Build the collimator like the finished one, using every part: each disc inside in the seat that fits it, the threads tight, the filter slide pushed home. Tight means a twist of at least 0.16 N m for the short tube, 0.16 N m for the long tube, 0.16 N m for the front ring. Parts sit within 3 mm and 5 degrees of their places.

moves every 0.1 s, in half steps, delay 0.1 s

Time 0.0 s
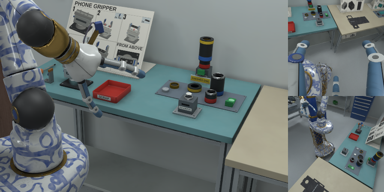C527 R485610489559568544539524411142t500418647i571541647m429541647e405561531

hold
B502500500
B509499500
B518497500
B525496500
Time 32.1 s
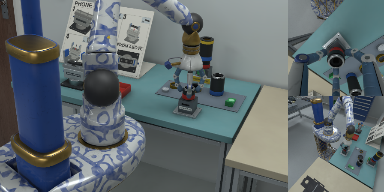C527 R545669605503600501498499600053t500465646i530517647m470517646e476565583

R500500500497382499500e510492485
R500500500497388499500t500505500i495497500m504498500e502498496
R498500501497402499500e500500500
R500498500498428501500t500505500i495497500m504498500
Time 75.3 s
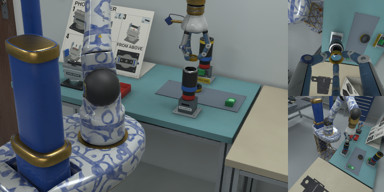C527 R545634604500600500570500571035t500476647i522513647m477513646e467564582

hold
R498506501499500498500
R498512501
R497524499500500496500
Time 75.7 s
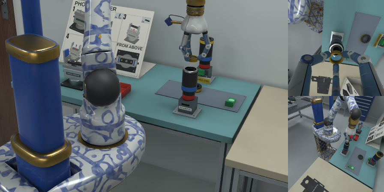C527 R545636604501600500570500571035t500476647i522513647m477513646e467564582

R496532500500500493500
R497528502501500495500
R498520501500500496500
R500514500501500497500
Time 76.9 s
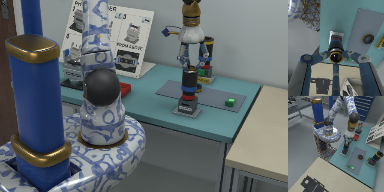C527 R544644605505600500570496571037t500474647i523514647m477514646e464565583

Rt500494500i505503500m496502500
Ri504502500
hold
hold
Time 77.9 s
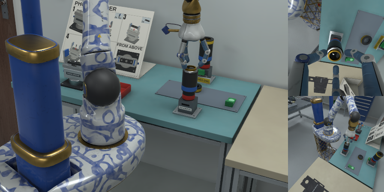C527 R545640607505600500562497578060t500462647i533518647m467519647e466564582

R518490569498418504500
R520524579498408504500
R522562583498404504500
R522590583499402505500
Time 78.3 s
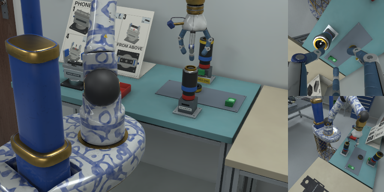C527 R548639621503600499513500599066t500459647i536520647m465521647e474566585

R522606583500402504500e538564575
R521614581502402503500e527582584
R518610576502408503500e523590580
R519598566501420502500e522584564
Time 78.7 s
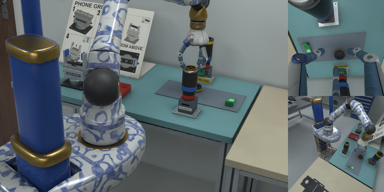C527 R552660639500600499442501581067t500458647i536520647m464521647e483580601

R513572548503442501500e514564543
R507544531503464501500e507542526
R504520514502482499500e501520513
Re498506504
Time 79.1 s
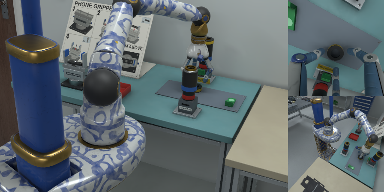C527 R555676650499600499412500547067t500458647i536520647m464521647e487595612

hold
hold
R500506500
R502516499502500499500
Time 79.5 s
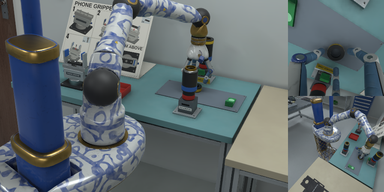C527 R555677651500600499411500545067t500458647i536520647m464521647e487596613

R502528499
R501536497503502501500
R500532500
R500522500t500503500i497499500m502499500
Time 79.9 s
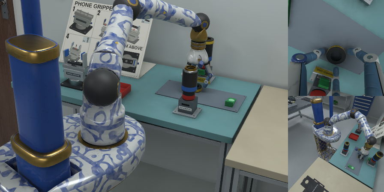C527 R555682651500600500411500545067t500458647i536520647m464521647e487598613

Rt500505500i495498500m504497500
Rt500505500
Rt500505500i495497500m504497500
R500500500t500505500i495497500m504498500
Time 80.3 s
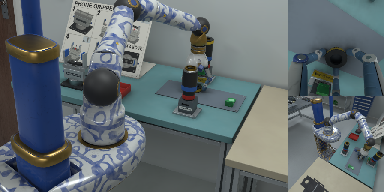C527 R555685651500600501411500546058t500463647i532519647m467518647e487599614

Rt500505500i495497500m504498500
Rt500502499i497498499m502499499
Rt500506498i492495497m508496498
Rt500510497i486492495m513493496
Rt500512496i485491494m515492495
R500498500t500511497
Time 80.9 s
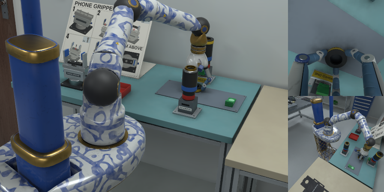C527 R555685651500600501411500546052t500466646i529517647m470517646e487599614

R500488500i486492495m514492495
R500472500
R500446500
R500424500
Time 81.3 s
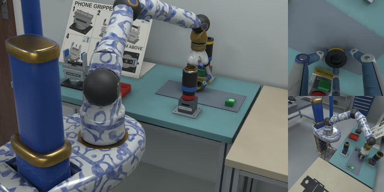C527 R555679651500600501411500546052t500466646i529517646m470517646e487596613

R500406500
R501396497
R498392489
R494392478
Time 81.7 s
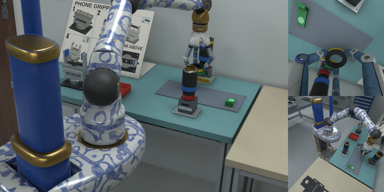C527 R555660650500600501411500546052t500466646i529517646m470517646e486590609

R488394453
R484400430
R478420410498502501500
R474444399
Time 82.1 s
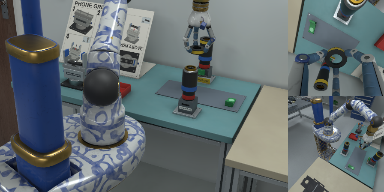C527 R552636635501600502411500546052t500466646i529517646m470517646e480575597

R474470394498502501500
R474486394
R477496404
R480500416
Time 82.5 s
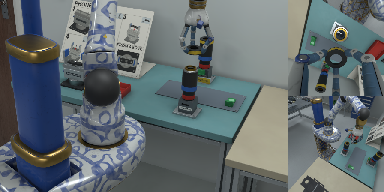C527 R547632613500600502412499547052t500466646i529517646m470517646e472564581

R484502439
R490502464i486493496m513491496
R497500483
R499500494
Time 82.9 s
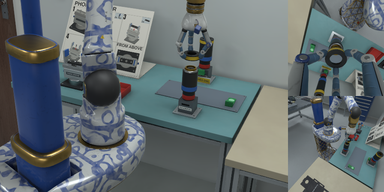C527 R544633604500600501412499547052t500466646i529517646m469517646e469560574

hold
hold
R501506502
R501516502
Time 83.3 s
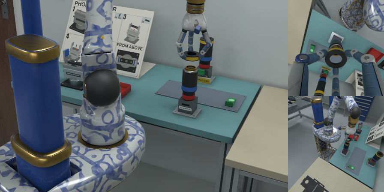C527 R544633604500600501412500547052t500466646i528517646m469517646e469560574

R501530502
R501536502m515492495
R499530503
R498522501
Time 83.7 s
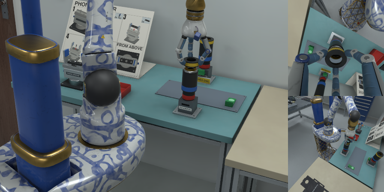C527 R544639605500600501412499547052t500466646i528517647m469517646e470561576

R500516500
R500514500
R500510500
R500506500
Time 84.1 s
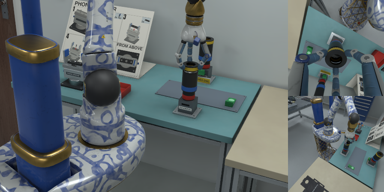C527 R544643605500600501412500547052t500466646i528517647m469517646e470562578

R500504500
hold
hold
R500500500500538500500
R500500500500576500500
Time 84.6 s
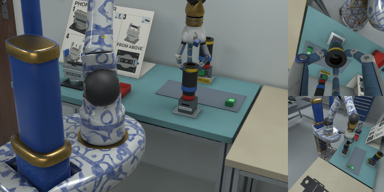C527 R544644604500600501414500550052t500466646i529517647m470517646e469563579

R498502501499598498500e477532554
R500502500500610500500
R500500500500618500500e482544562
R500502500500620500500
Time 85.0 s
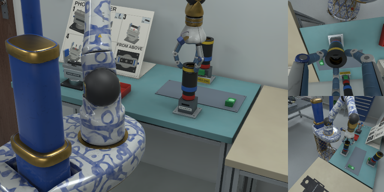C527 R544644605500600501473499596052t500466646i529517647m470517646e465570591

R500502500500618500500e490552560
R500500500500618500500
R500500500500618500500e497554553
R500502500500618500500
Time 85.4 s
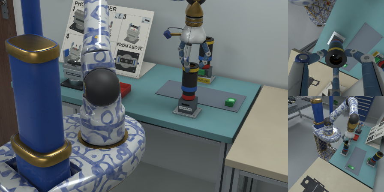C527 R544644605500600501559499581052t500466646i529517647m470517646e463582603

R500502500500618500500e505554544
R499500498500618500500
R500502500500618500500e511554538
R500502500500618500500
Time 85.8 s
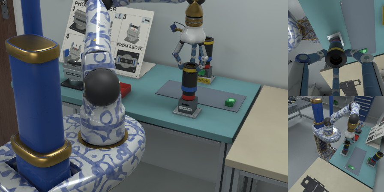C527 R544644605501600501600499505052t500467646i529517647m470518646e464593612

R500500500500618500500i486492495m513490495e508526516
R499500498500618500500e503502501
R499502498500618500500e499490494
R499500498500618500500e501496497
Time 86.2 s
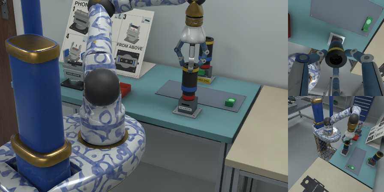C527 R545644605500600501574500433052t500466646i529517647m470517646e465597614

R499500498500618500500e501504502
R497502499500618500500e500500500
R497500499500618500500e500500500
R498500501500616500500t500508498i489495497m510493497e500500500
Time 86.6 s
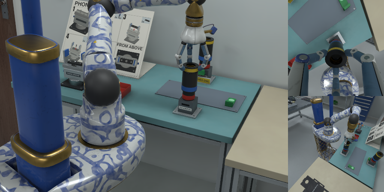C527 R545644605500600501494501400052t500466646i529516647m470517646e465596614

R498502501498604501500t500503499i496498499m503498499e500494496
R497502499498580501500t500499500i500501500m499500500
R500500500500514500500t500499500i501501500m498501500
R500500500500446500500t500499500i501502500m498501500
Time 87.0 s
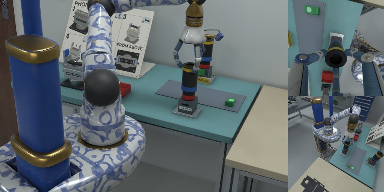C527 R544644605500600501426501433055t500464647i531517647m469518646e465596614

R499500498501406502500t500498500i502501500m498501500
R500500500501388502500t500495500i505502500m496503500e491450466
R500500500500382500500t500494500m497502500
R500500500500382500500t500496500i503502500
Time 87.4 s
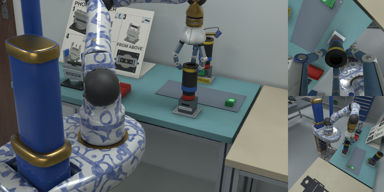C527 R544644605500600501478501402060t500462647i533519647m467519646e464588609

R499498498500382500500t500499500e496450455
R500498500502382499500
R500500500500382500500
R500500500500382500500
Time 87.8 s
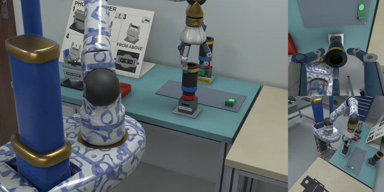C527 R544644605500600501562501422066t500459647i536520647m465520646e464577598

R500498500500382500500e514456445
R500498500500382500500
R500500500500382500500e518468452
R502500499501382502500
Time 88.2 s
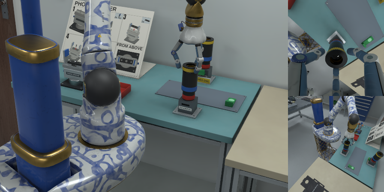C527 R544644605500600501600500500066t500459647i536520647m465520646e467567586

R500500500501384502500
R502498499500382500500
R500498500500382500500
R500500500500384500500
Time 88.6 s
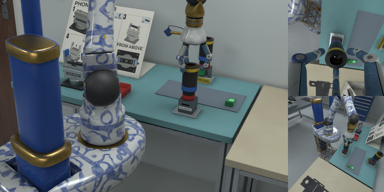C527 R544644604500600501562499578066t500459647i536520647m465520646e472560575

R500500500500382500500
R500500500500382500500
R500500500499382503500
R500500500499386503500t500503500i497498500m502499501
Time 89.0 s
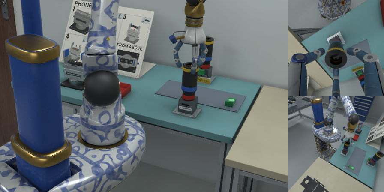C527 R544644605501600501478499597066t500459647i536520647m465520646e476558567

R500500500500396500500t500505500i495497500m504498501
R500498500500420500500t500505500m504498500
R500498500500486500500t500505500i495497500m505497500
R500500500500554500500t500505500i495497500m505497500
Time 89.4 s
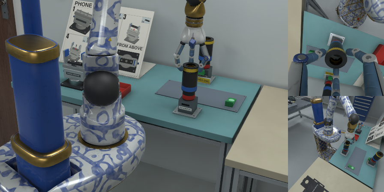C527 R544644605500600501416500555057t500463647i532518647m468519647e478557565

R500500500500594500500t500505500i499500500m501499500
R500500500499612498500t500503499i496499499m503498499
R500500500499618498500t500507498i491495497m508494497
R498500501502618499500t500510497i485491495m514491495e479512531
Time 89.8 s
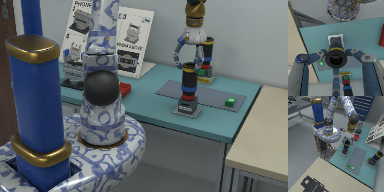C527 R544644605500600500473500596054t500465647i531518647m470518647e474559571

R500500500502618499500t500511497i485491495m515491495
R499500498500618500500t500512496m514492495
R500500500500618500500
R500500500500618500500e480524547
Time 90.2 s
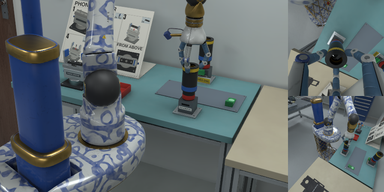C527 R544644605500600501559499581052t500466646i530517647m471518646e469564581

R500500500499618498500t500511497
R500500500500618500500
R500498500500618500500
R500498500500618500500
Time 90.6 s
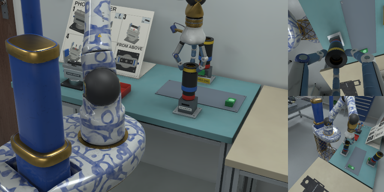C527 R544645605500600501599500516052t500466646i530517647m471518646e466569589

R500500500500618500500
R499500498500618500500
R499498498498618501500
R500498500498618501500e499558549
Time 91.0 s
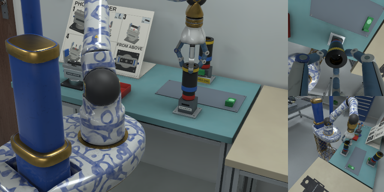C527 R544645605500600501566501425052t500466646i530517647m471518646e463581603

R500500500499618498500
R500500500499618498500
R499500498500618500500e510552536
R500498500501616502500t500508498i489493497m509493497
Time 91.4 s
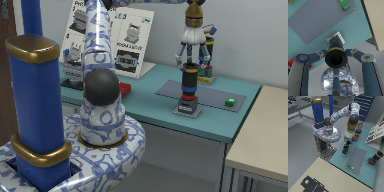C527 R544645605501600501494501400052t500466646i530517647m471518646e464591610

R500498500500604500500t500503499i496498499m503498499e507520512
R499500498500586500500t500499500i500501500m499500500e500500500
R499500498500550500500t500499500i501501500m499501500
Rt500499500i501501500m498501500
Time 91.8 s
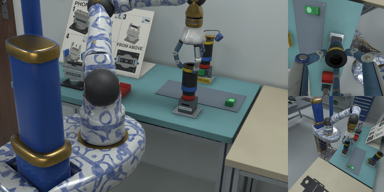C527 R544645605501600501423501437055t500464647i531517647m470518646e465597614

Rt500498500i502501500m498502500
Rt500495500i505503500m495502500
Rt500495500i504503500
R500500500500484500500t500497500
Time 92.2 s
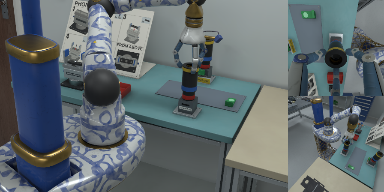C527 R544645604501600501421501439062t500461647i534519647m467520647e465597614

R500498500500450500500
R500498500500418500500
R500500500500398500500
R500500500500386500500
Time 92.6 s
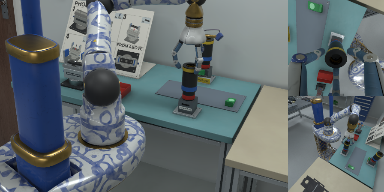C527 R544645605500600501447501415066t500459647i536521647m465520646e464592611

R499498498500382500500e497450460
R499498498500382500500
R500500500500382500500
R500500500500382500500
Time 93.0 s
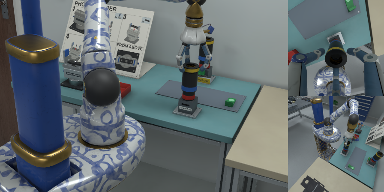C527 R544645605500600501531501405066t500459647i536521647m465520646e463580602

R500498500500382500500
R502498499500382500500e515458447
R502498499500382500500
R500500500500382500500
